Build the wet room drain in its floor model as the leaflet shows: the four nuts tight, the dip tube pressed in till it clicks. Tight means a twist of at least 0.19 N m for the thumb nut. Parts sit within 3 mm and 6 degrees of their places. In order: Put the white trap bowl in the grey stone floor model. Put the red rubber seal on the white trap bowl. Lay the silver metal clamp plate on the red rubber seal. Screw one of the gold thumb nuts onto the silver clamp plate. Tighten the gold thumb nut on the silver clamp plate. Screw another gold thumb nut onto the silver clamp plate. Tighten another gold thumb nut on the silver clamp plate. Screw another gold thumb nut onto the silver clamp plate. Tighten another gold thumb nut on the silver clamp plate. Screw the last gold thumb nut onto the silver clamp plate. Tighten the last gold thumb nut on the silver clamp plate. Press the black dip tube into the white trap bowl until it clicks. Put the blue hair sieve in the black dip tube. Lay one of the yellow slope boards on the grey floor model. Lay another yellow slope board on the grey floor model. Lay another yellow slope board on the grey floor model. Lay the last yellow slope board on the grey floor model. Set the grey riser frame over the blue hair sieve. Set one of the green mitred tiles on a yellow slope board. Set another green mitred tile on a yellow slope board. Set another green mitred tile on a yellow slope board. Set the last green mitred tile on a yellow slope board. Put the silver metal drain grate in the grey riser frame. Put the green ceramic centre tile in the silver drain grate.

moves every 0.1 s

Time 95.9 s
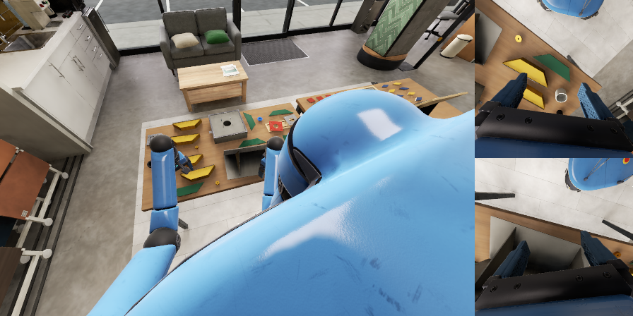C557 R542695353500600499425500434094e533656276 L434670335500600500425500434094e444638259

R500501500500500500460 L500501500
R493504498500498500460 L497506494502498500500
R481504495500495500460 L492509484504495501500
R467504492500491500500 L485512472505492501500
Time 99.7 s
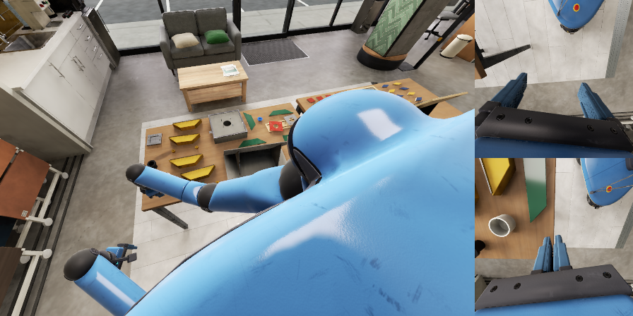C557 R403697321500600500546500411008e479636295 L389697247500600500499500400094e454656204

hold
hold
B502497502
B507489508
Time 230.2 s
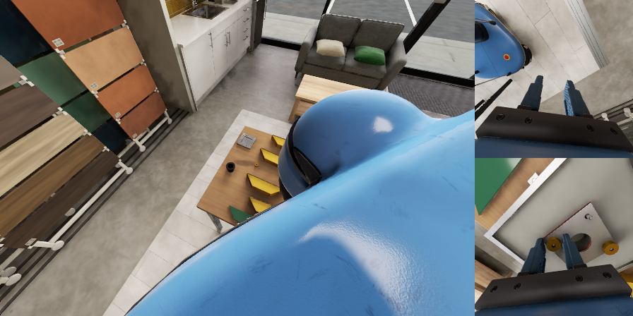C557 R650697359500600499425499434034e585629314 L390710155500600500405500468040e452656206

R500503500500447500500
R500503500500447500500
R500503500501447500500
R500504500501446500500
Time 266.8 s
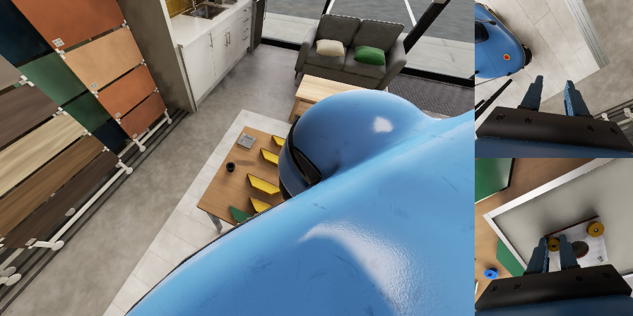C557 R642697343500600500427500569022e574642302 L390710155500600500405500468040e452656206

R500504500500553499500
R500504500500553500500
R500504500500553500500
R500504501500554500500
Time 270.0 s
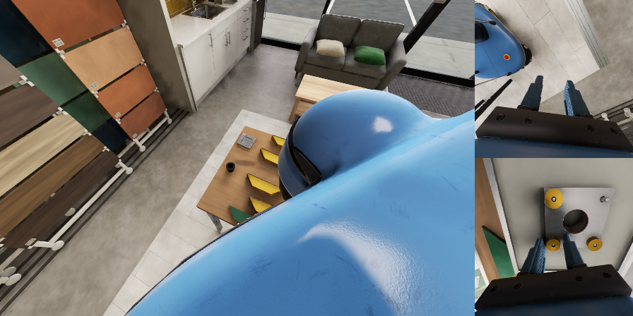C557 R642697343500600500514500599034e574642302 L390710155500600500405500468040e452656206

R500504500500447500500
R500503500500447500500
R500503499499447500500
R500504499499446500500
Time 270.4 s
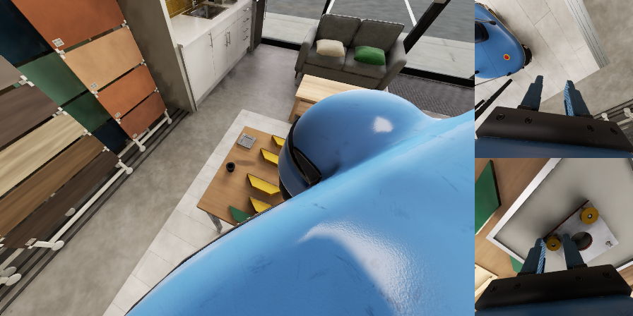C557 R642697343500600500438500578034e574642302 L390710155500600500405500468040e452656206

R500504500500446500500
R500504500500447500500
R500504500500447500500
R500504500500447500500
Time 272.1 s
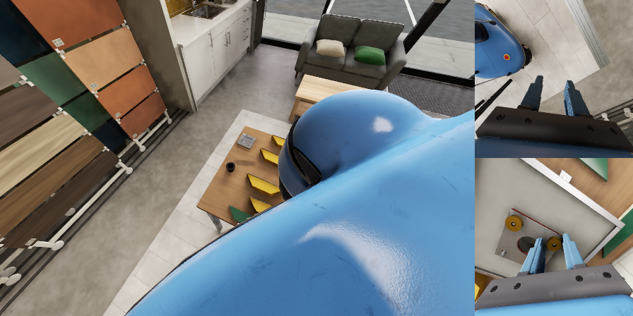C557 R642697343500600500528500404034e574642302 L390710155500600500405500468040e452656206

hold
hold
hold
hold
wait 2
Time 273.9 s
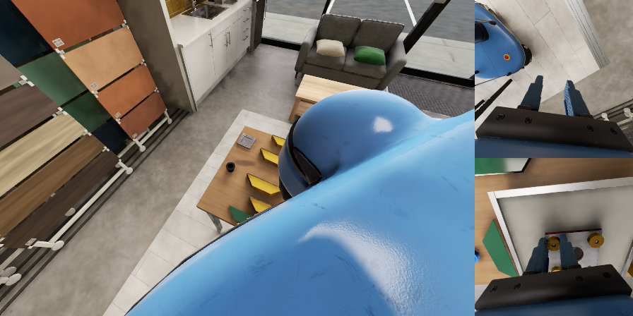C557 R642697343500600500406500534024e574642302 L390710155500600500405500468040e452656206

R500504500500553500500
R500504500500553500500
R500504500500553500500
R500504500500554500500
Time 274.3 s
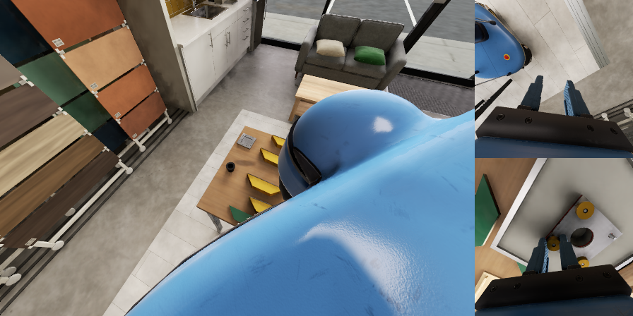C557 R642697343500600500470500595024e574642302 L390710155500600500405500468040e452656206

R500504500500554500500
R500504500500553500500
R500504500501553500500
R500504500501554500500
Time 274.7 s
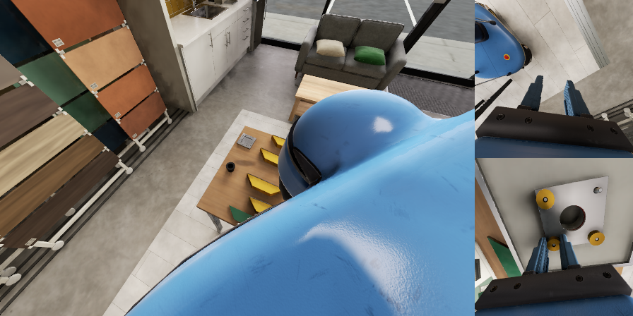C557 R642697343500600500540500592024e574642302 L390710155500600500405500468040e452656206

R500504500500554500500
R500504500500554500500
R500504500500553500500
R500504500500553500500
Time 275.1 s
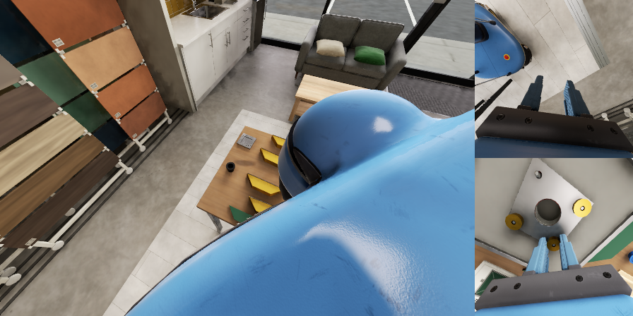C557 R643697343500600500597500523024e574642302 L390710155500600500405500468040e452656206

R500504500500554500500
R500504500500554500500
R500504500500553500500
R500504500500549500514
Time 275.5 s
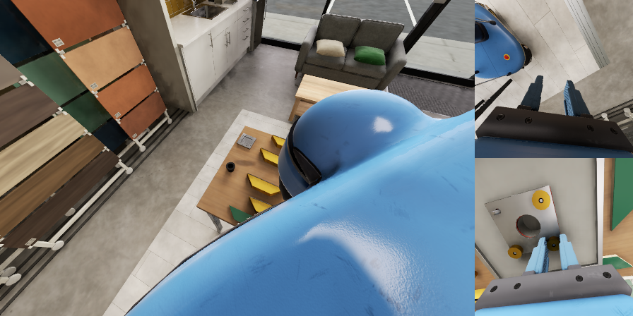C557 R643697343500600500583500445024e574642302 L390710155500600500405500468040e452656206

R501504500500531500510
hold
hold
R500504500500496500500
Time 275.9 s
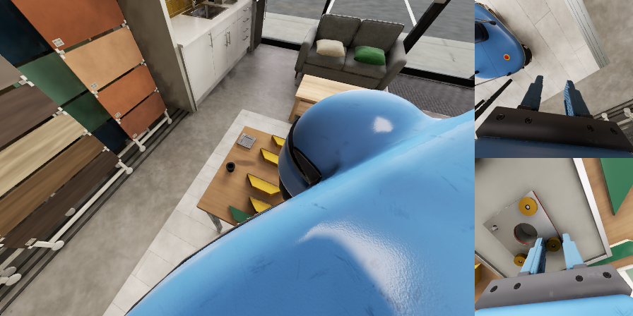C557 R643697343500600500573500431034e574642302 L390710155500600500405500468040e452656206

R499504500500479500500
R499504500500460500500
R500503500500452500500
R500503501500451500500
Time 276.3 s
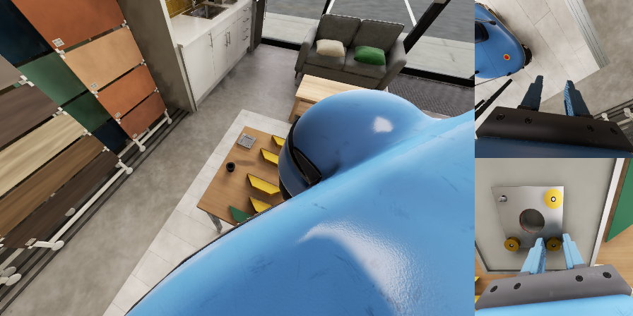C557 R643697343500600500599500484034e574642302 L390710155500600500405500468040e452656206

R500504501500451500500
R500504500500450500500
R500504500500450500500
R500504500500451500500
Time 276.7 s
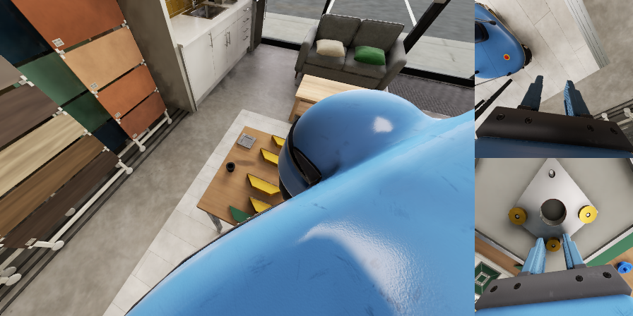C557 R643697343500600500587499549034e574642302 L390710155500600500405500468040e452656206

R500504500500451500500
R500503500500451500500
R500503500500451500500
R500504500500451500500
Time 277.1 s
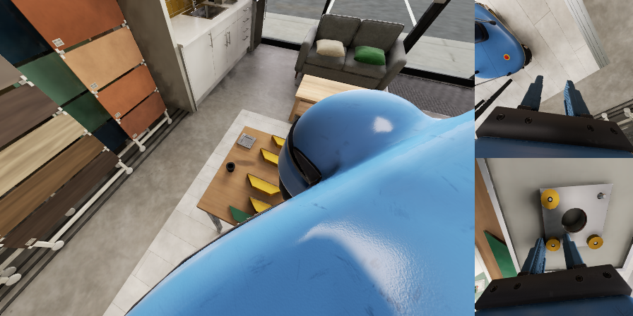C557 R642697343500600501521499598034e574642302 L390710155500600500405500468040e452656206

R500504499500450500500
R500504499500451500500
R500504500499451500500
R500503500499450500500
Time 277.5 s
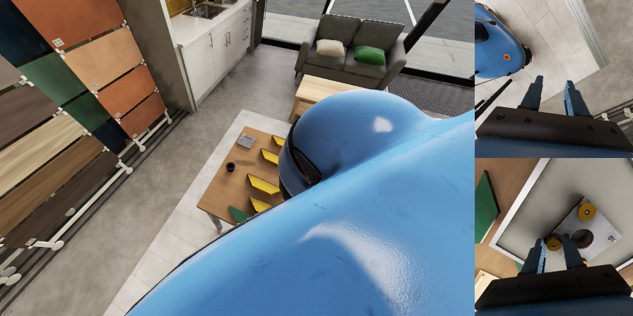C557 R642697343500600500448500585034e574642302 L390710155500600500405500468040e452656206

R500503500500450500500
R500504500500451500500
R500504500500451500500
R500503500500450500500
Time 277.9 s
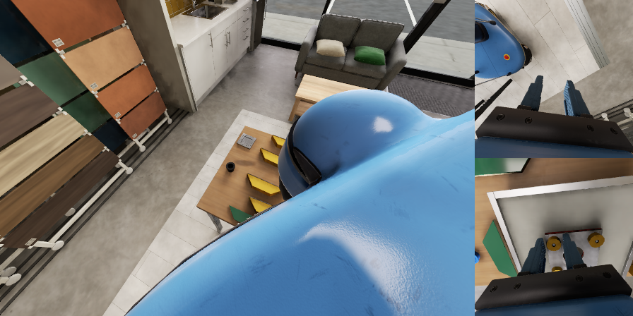C557 R642697343500600500406500535034e574642302 L390710155500600500405500468040e452656206

R500504500500451500500
R500504500500455500500
R500504500500472500500
R500504500500490500500
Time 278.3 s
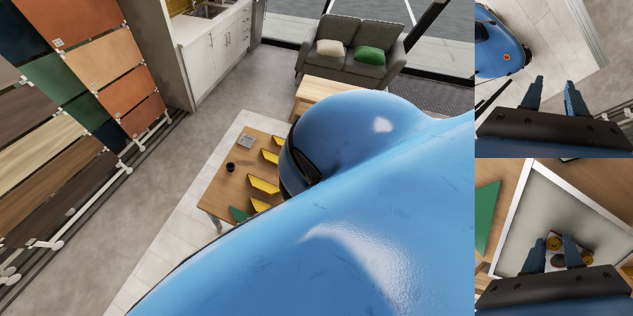C557 R642697343500600500404500472034e574642302 L390710155500600500405500468040e452656206

hold
R500503500500500499466
hold
hold
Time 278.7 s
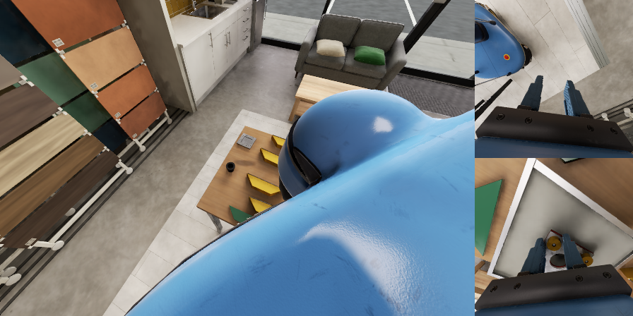C557 R643697343501600500404501472034e574642302 L390710155500600500405500468040e452656206

hold
hold
R500504500
R500504500500504500500
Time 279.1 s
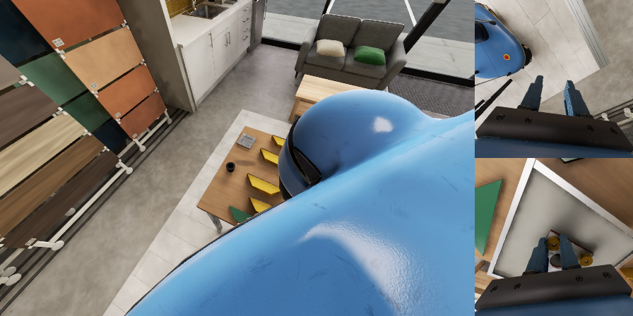C557 R642697343501600500404500473024e574642302 L390710155500600500405500468040e452656206

R500504500500521500500
R500504500500539500500
R500504500500547500500
R500504500500549500500
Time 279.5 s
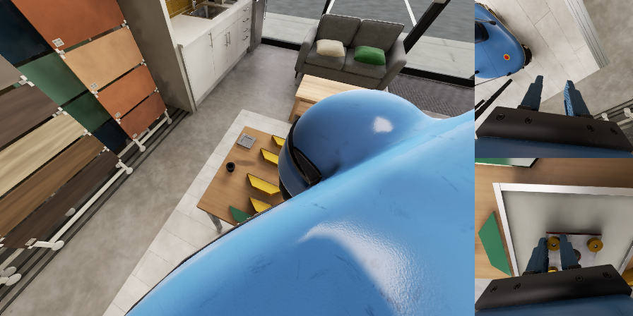C557 R642697343500600500405500531024e574642302 L390710155500600500405500468040e452656206

R500504500501549500500
R500504500501549500500
R500504500500549500500
R500504500500549501500
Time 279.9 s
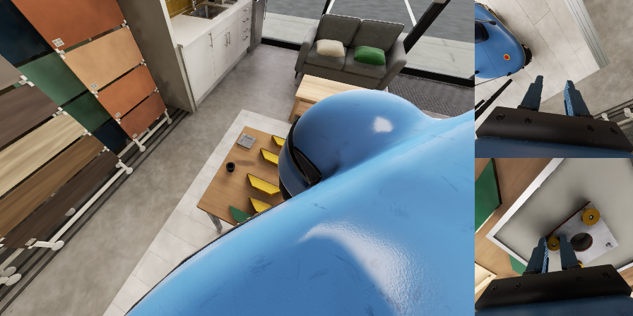C557 R642697343500600500444500583024e574642302 L390710155500600500405500468040e452656206

R500504500501549501500
R500504500501548500500
R499504500500549500500
R499504500500549500500
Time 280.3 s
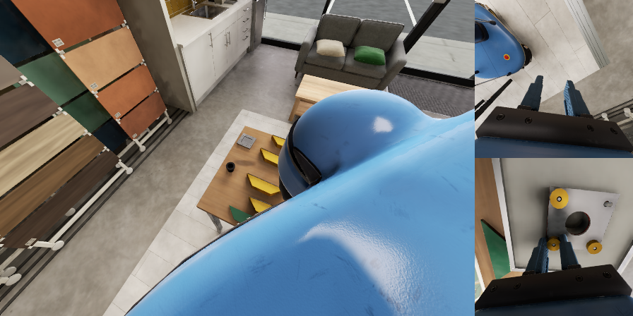C557 R642697343500600500525500597024e574642302 L390710155500600500405500468040e452656206

R500504500500549500500
R500504500500545500500
R500504501500528500500
hold
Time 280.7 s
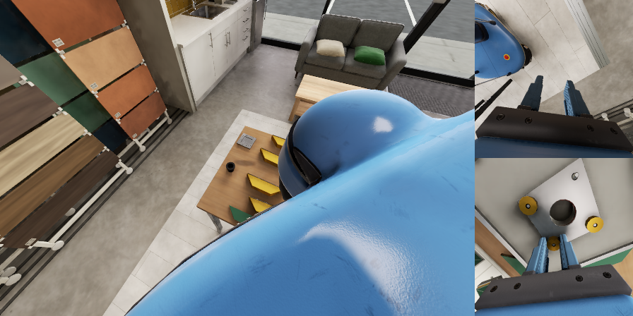C557 R643697343500600500570500571024e574642302 L390710155500600500405500468040e452656206

hold
hold
R500504501501522500500
R500504501501541500500
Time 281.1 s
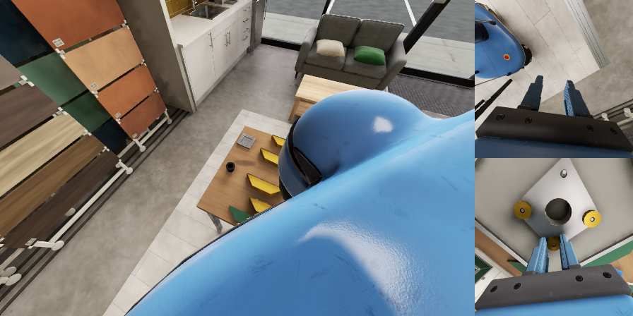C557 R642697343500600500579500561024e574642302 L390710155500600500405500468040e452656206

R500504501500530500500
R500504500
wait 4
R500505499
hold
hold
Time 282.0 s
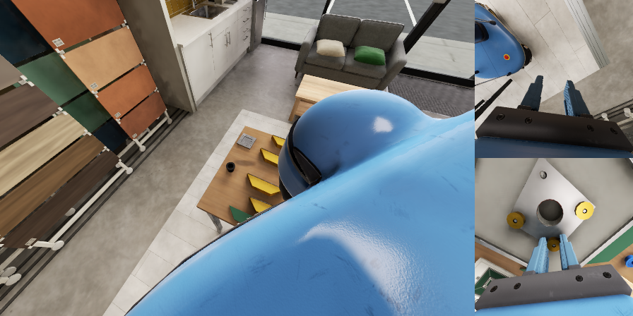C557 R643697343500600500592500538023e574642302 L390710155500600500405500468040e452656206

R500505499500522500500
R500505499500541500500
R500504499500529500500
R500504500500510500500
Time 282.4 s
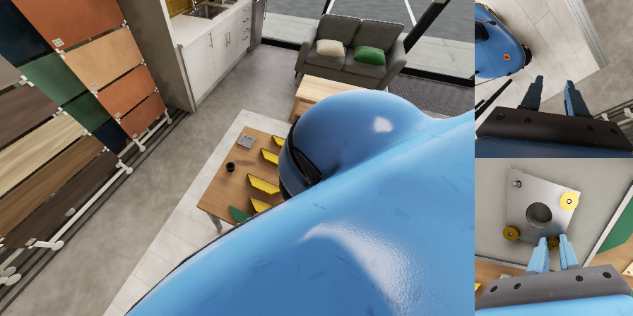C557 R642697343500600500600500501022e574642302 L390710155500600500405500468040e452656206

hold
hold
hold
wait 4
R500504501500517500500
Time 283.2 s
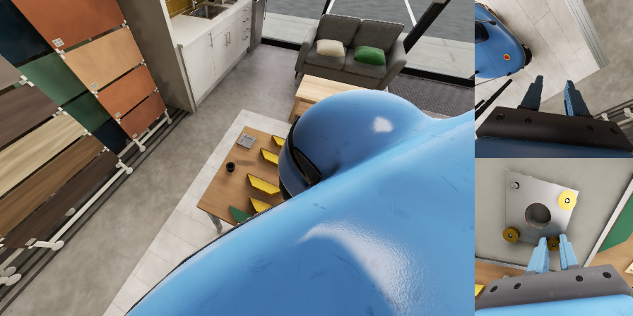C557 R642697343500600500600500500022e574642302 L390710155500600500405500468040e452656206

R500504501500531500500
R500504500500523500500
R500504500500509500500
hold
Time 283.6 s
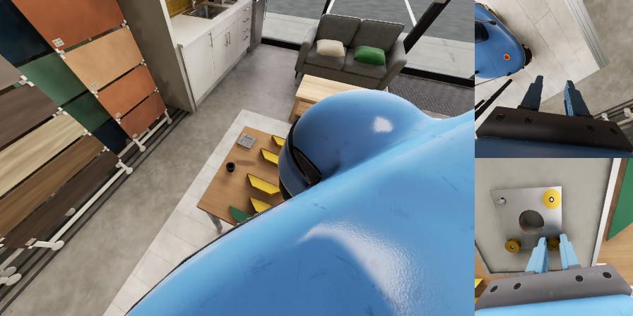C557 R643697343500600500595500470024e574642302 L390710155500600500405500468040e452656206

hold
R500504500500517500500
R499504500500531500500
R499504500500522500500
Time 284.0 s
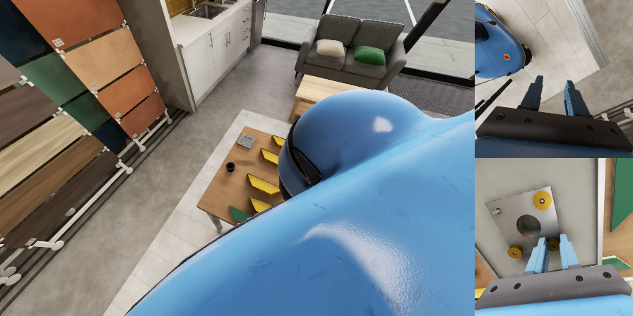C557 R643697343501600500586500449024e574642302 L390710155500600500405500468040e452656206

R499504500500508500500
hold
hold
R500504500500500500516
hold
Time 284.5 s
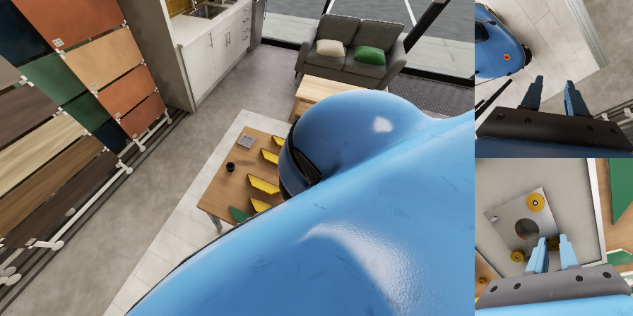C557 R642697343501600500582500443024e574642302 L390710155500600500405500468040e452656206

hold
hold
hold
hold
R500502500
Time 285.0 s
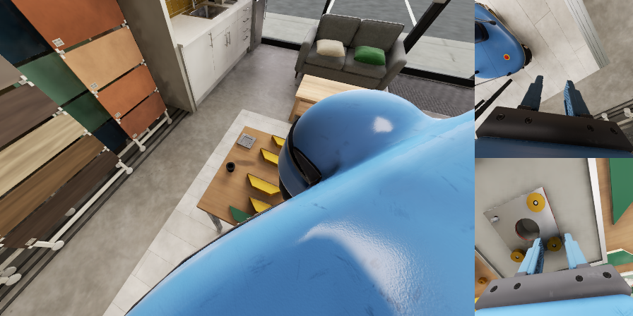C557 R642697343501600500582500443040e574642302 L390710155500600500405500468040e452656206

R500492500
R499482500
R497483501500496500500
R493489501500492500504
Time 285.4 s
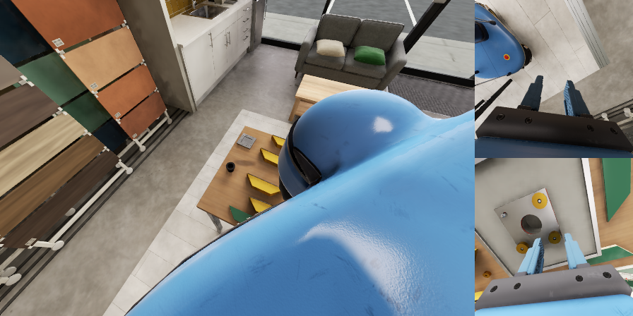C557 R642690343501600500583499445040e574642302 L390710155500600500405500468040e452656206

R485498502500483500500
R477505503500474500500
R470509504500466500500
R466509505499460500500
